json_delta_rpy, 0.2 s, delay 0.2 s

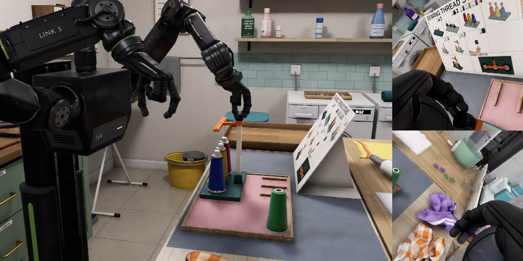R 439 -325 346, 1 -8 -100, 100 9 0, 34, tips 13 16 104, 20 63 106, 5 63 105, -8 34 55, -18 33 50. L 498 139 251, 0 -1 -100, -46 -89 1, 19, tips 13 -23 105, 20 -53 105, 5 -55 106, -8 -34 55, -18 -32 50. Base. Camera 766 -1007 500, -33 91 -25, 94 34 0

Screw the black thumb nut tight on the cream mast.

{"right": {"position": {"x": 0.0, "y": -0.6, "z": -0.1}}, "left": {"position": {"x": -0.2, "y": -1.0, "z": -0.4}, "rotation": {"roll": 0.1, "pitch": -0.1, "yaw": -23.3}, "grip": 0.02, "thumb": {"thumb_x": 0.6, "thumb_y": -9.7, "thumb_z": -4.3}, "index": {"index_x": -0.2, "index_y": 5.2, "index_z": -2.2}, "middle": {"middle_x": -1.0, "middle_y": 5.4, "middle_z": -1.6}, "ring": {"ring_x": 0.0, "ring_y": 0.0, "ring_z": -1.4}, "little": {"little_x": 1.0, "little_y": 1.0, "little_z": -1.0}}}
